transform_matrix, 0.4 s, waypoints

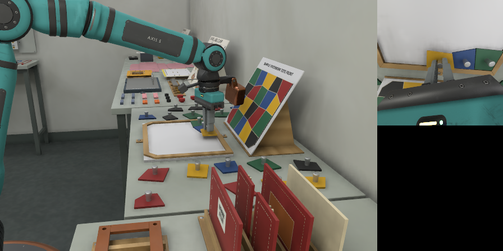R 634 404 38, 0 0 -100, -59 81 0, 13. Camera 744 -624 383, -16 94 -31, 99 17 -1
matrix: -0.809 -0.588 0.003 0.634 -0.588 0.809 0.002 0.404 -0.004 0.000 -1.000 0.038; gripper: 0.013

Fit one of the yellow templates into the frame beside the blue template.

matrix: -0.809 -0.588 0.003 0.635 -0.588 0.809 0.002 0.405 -0.004 -0.001 -1.000 0.030; gripper: 0.000
